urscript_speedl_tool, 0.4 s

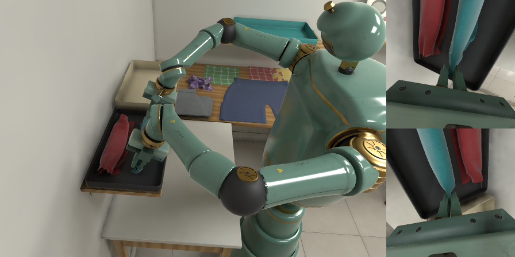R -126 645 778, -40 92 2, -91 -40 4, 5. L -137 643 526, -41 91 1, 91 41 -4, 11. Base. Camera 1028, 4 68 73, 100 -5 0

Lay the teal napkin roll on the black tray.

speedl(in_tool([0.003, -0.009, -0.007, -0.02, 0.00, 0.00]), a=5) # right
rq_move(243) # right
speedl(in_tool([0.000, 0.012, -0.006, 0.02, 0.00, 0.00]), a=5) # left
rq_move(234) # left
set_base([0.000, 0.000, 0.000])
